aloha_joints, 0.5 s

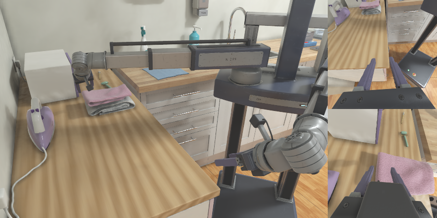R joints 64 151 151 -40 -83 72, 231 -896 1003, -52 -38 -76, -69 71 12, 50. L joints -18 146 155 49 -108 74, 592 -188 1036, -52 -58 -63, -74 67 0, 40. Torso joints 696. Camera 1150 -177 1472, -84 -29 -47, -33 95 0
[-0.318, 0.146, 0.155, 0.847, -1.891, 1.299, 0.50, 1.121, 0.151, 0.151, -0.699, -1.453, 1.249, 0.63, 0.696]

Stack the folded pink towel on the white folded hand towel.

[-0.319, 0.146, 0.155, 0.847, -1.891, 1.300, 0.50, 1.121, 0.155, 0.155, -0.696, -1.464, 1.242, 0.63, 0.696]
